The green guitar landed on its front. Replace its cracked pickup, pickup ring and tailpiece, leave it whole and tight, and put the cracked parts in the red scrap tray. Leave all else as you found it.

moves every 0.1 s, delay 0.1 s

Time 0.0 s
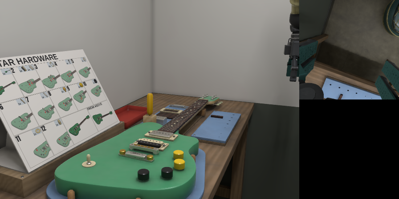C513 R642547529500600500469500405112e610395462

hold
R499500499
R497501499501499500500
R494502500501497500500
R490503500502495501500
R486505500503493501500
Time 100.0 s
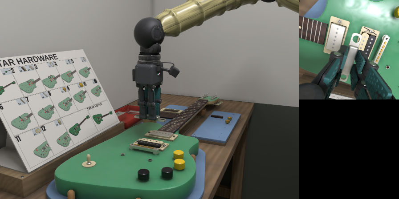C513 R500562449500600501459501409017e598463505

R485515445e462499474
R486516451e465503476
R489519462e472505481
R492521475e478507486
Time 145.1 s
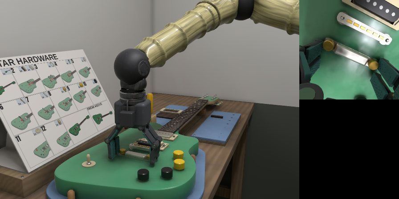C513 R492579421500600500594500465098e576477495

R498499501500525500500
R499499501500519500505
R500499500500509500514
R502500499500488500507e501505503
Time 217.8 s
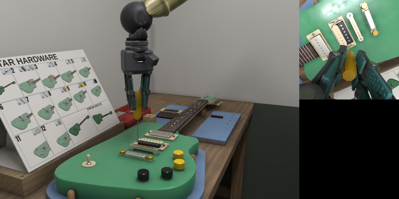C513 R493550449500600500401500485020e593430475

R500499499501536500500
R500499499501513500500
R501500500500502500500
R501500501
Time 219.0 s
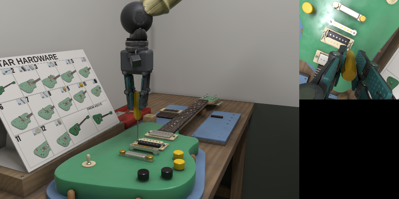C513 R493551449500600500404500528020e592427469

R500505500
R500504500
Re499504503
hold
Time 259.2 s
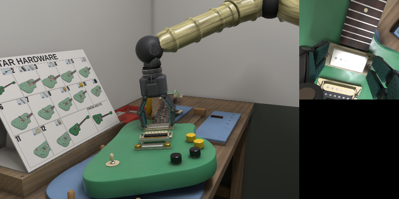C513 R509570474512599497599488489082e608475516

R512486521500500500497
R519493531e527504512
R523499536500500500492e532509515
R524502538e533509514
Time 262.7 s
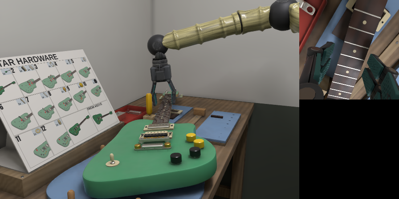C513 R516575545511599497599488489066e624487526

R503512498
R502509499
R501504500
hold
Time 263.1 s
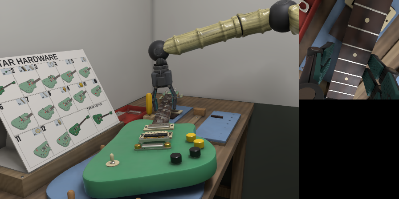C513 R517579544511599497599488489066e624489526

R500499499500500500460
R500499499500500500460
R500499499501500500460
R499499499501500500490
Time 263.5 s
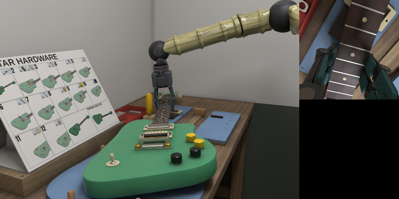C513 R517579544512599498599488489048e624488526

R499500499500500500490
R499500499500500500490
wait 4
R502500499
R504500498500501500500
R507500498500502500500
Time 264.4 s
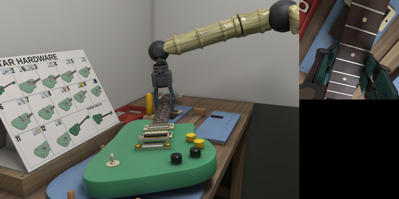C513 R517579544512599497599488489049e625488526

R509500498500503500500
R509500497
R509500496500503500500
R509499497500503500500
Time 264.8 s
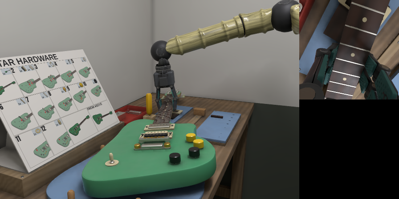C513 R520579544512599497598488486049e628488527

R510499498500503500500
R511499498500503500500e512502503
R512499499500503500500e513505504
R512499501500503500500
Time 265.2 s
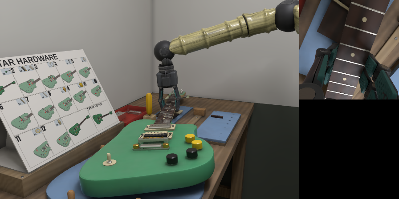C513 R523579543511599497598489482049e632489528

R512499502
R514498503500502499500
R514498504501502499500
hold
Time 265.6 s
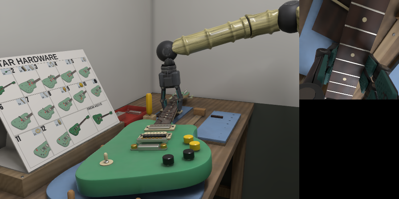C513 R525579542511599496597489479049e635489529

R510498506
hold
hold
R510498505500500499500
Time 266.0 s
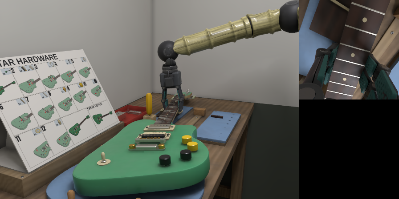C513 R526579541510599496597489478048e635489529

R510498503
R509498500500501499500
R508498499501501500500
R508498497501501500500
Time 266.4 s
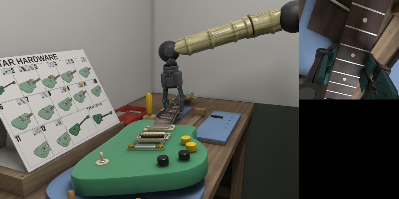C513 R527579541510599496597489476049e636489529

R509498496500501500500
R508499495500501501500
R509499494501501501500
R509499495501501501500
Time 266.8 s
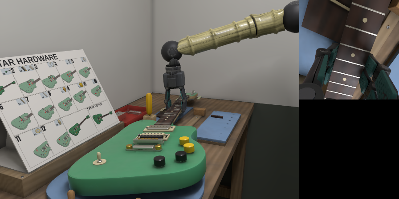C513 R529579539509600497596490473049e639489530

R508498495501501501500
R507498496
R507498496500500502500
R506498497
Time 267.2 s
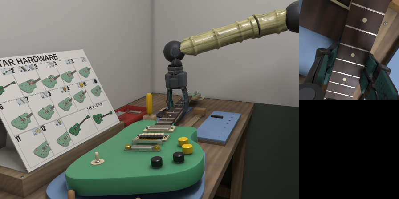C513 R531579537508600497595492471048e642489530

R506498498
hold
R504498499500499500500
hold
R505498498
R507498497500500501500
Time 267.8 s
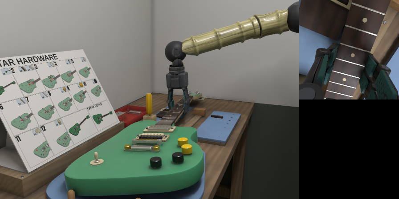C513 R531579537507600497595492471048e643489531

R508498496500501501500
R508498495
R509498494501501501500
R509498494501501501500
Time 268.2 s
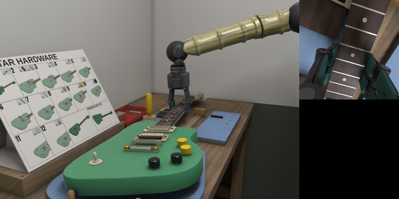C513 R532579536507600497595493469049e645489531

R509498495501501502500
R508497496
R507497496501500502500
R507497496501500503500
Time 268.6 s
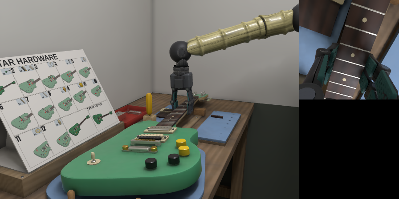C513 R535579534506600498594494466049e648489531

R507497496501501503500
R505497497
R503497498
hold
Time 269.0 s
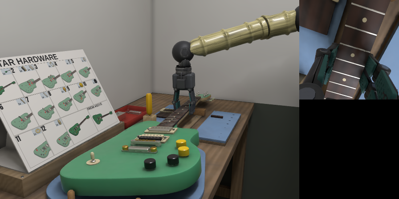C513 R536579533505600499593495465048e650490532

hold
R504497498
R505497497500501502500
R507497496
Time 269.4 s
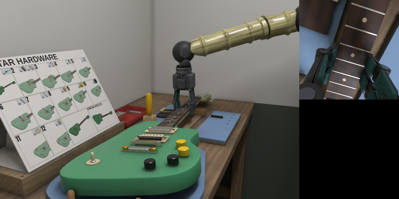C513 R537579533504600499593496464049e651490532

R507497495501501501500e511507502
R507497495501501501500e511507502
R507497495500502501500e510503501
R507497494500502502500
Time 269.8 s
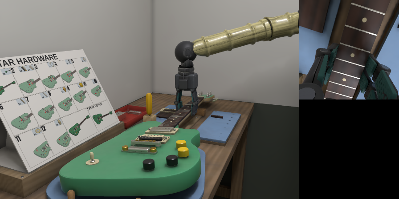C513 R539579531504600499592496462049e654492532

R506497494500502502500
R505497494501502502500
R504497494501502502500
R503497494500502502500
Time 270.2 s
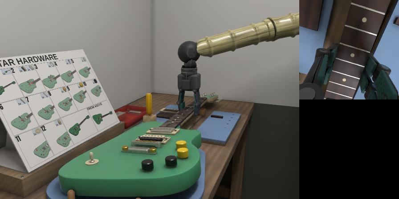C513 R541579529503600499592497460049e656492533

R502497495500502502500
hold
R500497496
hold
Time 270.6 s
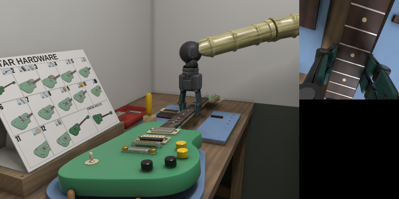C513 R542579529502600499591497459048e657492533

hold
R499496496501501501500
R498494497
R497493497
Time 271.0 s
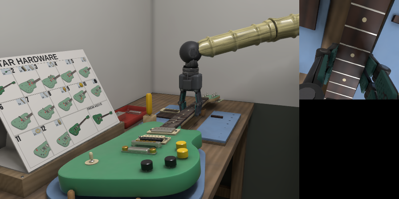C513 R542579529502600499591498459048e657492533

R496492498500500500500
R494494499
R493494499500500500500
R493495499
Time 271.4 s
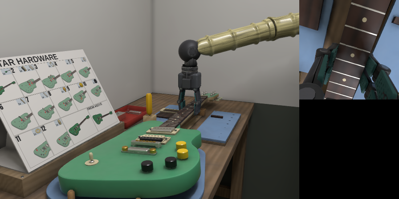C513 R541578529503600500592498460049e655491532

R492495500500500501500
R491496500
R491495500499500500500
R492496499
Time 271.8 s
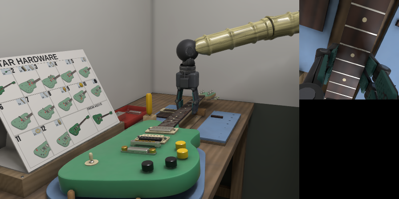C513 R538578531503600500592498462049e652490532

R494496498500501501500
R495496497
R494496497500501501500
hold
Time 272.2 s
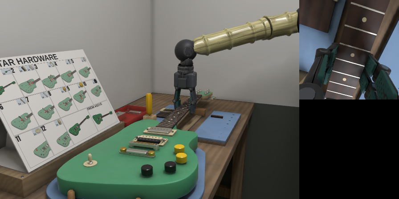C513 R537579532502600501593499462048e651489532

hold
hold
R500492495499501500500
R501492494
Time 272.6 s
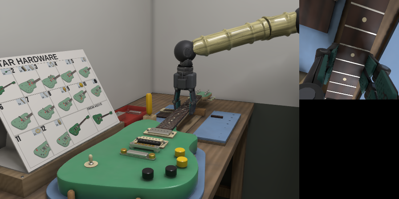C513 R537579532502600501593499462049e651489532

R502492493
R503493493499502500500
R504494493
R504494494499502501500
